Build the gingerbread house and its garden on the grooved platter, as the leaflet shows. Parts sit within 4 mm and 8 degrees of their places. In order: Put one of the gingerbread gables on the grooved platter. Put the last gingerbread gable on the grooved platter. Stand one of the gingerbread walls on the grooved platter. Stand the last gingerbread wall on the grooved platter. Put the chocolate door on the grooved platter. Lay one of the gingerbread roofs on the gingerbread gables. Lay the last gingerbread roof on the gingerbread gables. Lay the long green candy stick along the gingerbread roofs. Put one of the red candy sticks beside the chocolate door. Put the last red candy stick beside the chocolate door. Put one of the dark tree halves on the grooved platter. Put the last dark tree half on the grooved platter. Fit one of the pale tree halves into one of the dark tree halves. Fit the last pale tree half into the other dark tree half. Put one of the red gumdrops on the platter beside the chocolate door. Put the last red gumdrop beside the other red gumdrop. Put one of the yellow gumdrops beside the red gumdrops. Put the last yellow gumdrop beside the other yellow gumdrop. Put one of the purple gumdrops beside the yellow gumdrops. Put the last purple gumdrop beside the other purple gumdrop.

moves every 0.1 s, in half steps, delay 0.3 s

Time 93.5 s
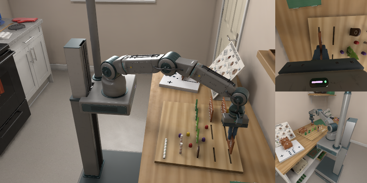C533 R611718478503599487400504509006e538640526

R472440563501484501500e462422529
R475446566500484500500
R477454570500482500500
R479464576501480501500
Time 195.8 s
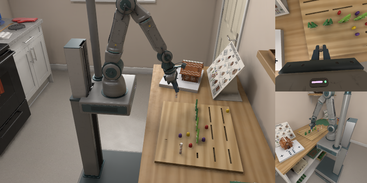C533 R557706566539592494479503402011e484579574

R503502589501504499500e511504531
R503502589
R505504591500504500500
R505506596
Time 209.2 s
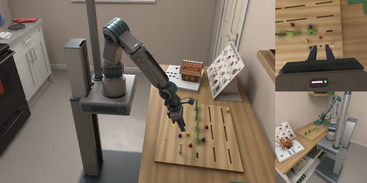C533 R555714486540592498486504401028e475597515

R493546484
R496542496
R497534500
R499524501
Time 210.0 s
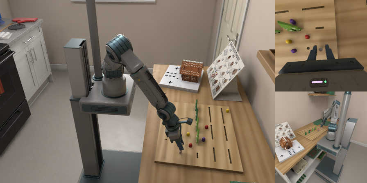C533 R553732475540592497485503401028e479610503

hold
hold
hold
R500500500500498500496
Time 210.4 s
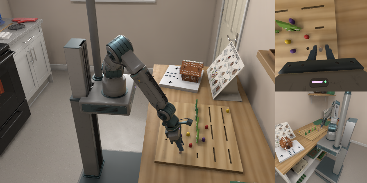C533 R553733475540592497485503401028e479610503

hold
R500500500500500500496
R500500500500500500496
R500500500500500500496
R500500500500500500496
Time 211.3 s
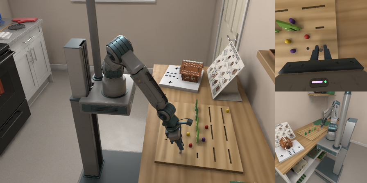C533 R553733475540592497486503401016e479611502

hold
R500500500500500500497
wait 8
R500494500
R500488500
R499478501
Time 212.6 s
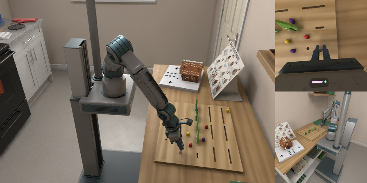C533 R553733475540592498486503401011e479611502

R499470504
R499462504
R499456507
R497454517
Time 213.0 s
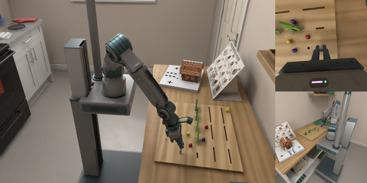C533 R553730475540592498486503401011e478609503

R498450533
R497450551e485458542
R495450564
R495454572
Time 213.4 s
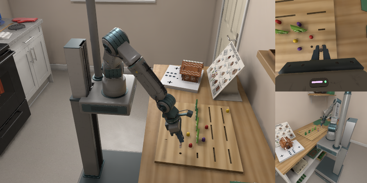C533 R553721478540592497486503401011e475604507

R496458576500502500500
R499468582
R501478586
R502490591501502501500
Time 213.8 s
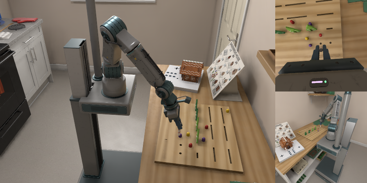C533 R552711491540592497486503401011e472594518

R503496592
R506500595500504500500
R506504595
R506506595500502500500
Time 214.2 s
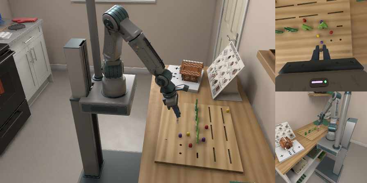C533 R552707509540592496484503401011e474586531

R506506595501504501500
R505504593
R505504593500502500500
R503504586500502500500
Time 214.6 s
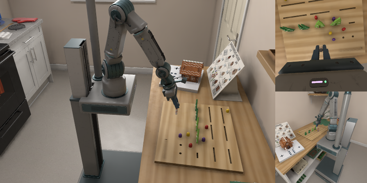C533 R552708529540592495482503402011e480582546

R503504581501502499500e514496554
R502506576500502500500e511498548
R502506574500502500500
R503504578500504500500e508500548
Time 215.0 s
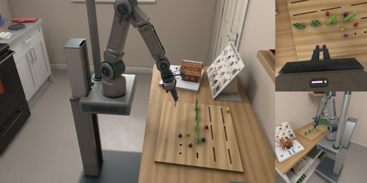C533 R553709547539592495480503402011e484579560

R505502585
R505500591500504500500
R505502591
R505504588501504501500
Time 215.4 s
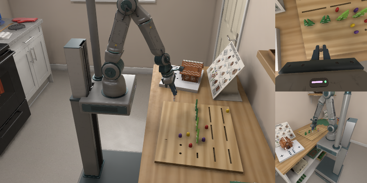C533 R553709563540592494478503403011e486579570

R505504588
R505502588501504499500
R505502591
R505502593500504500500
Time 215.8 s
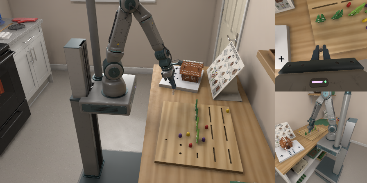C533 R554710581539592493475503403011e487579579

R505504593
R503506595500502500500
R503506595500502500500
R502502593500504500500
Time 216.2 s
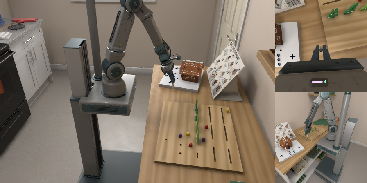C533 R555710600539592492473503404011e490581586

R503502592
R503502592503502500500
R510506591503502500500
R517510589
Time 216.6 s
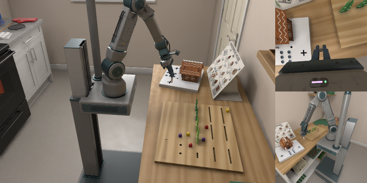C533 R555711620539592490470502405011e494584595

R525514588500502500500
R530516585
R535518578
R539518568
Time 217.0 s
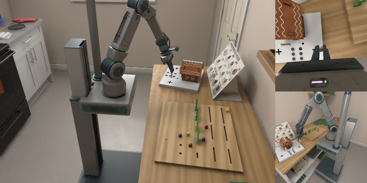C533 R558713639539592491469503405011e498588603

R539516560
R536516551
R529520536
R522528520e525528517
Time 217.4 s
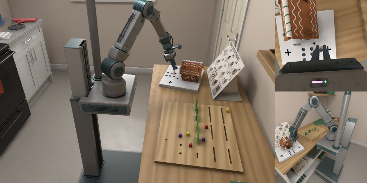C533 R565716655538592490468503405011e506596613

R515530507
R511528500
R507520499
R503512497
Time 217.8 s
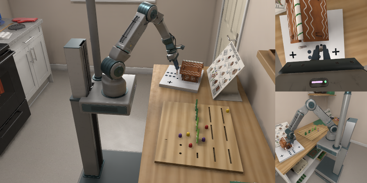C533 R570721661538592490469503405011e512603618

R503504497
hold
hold
R500500500
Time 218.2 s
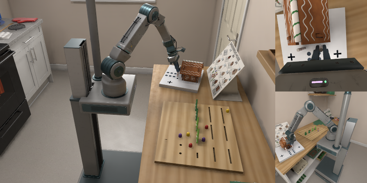C533 R572725661539592490469503405011e514606620

hold
R499502499499500499500
R499504499
R499506499497500500500
R500506500
R500506500
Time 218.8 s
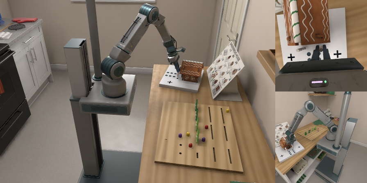C533 R572725661539592490469503405011e514606620

R499506499
hold
hold
hold
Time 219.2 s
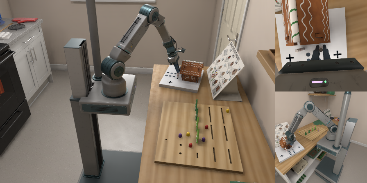C533 R572727661539591489469502405011e514607621

R499500501
R500500503
R500500503
R500502503
R499504501
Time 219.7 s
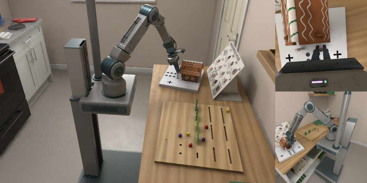C533 R572727661539591489469502405011e514607622

R499504501
R500504500
R500504500
R500504497
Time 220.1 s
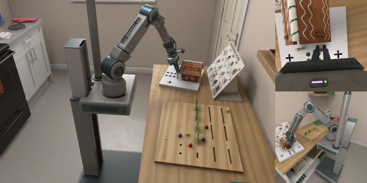C533 R572728661539591489469502405011e514608622

R499506499
R500506500
R500500500
hold
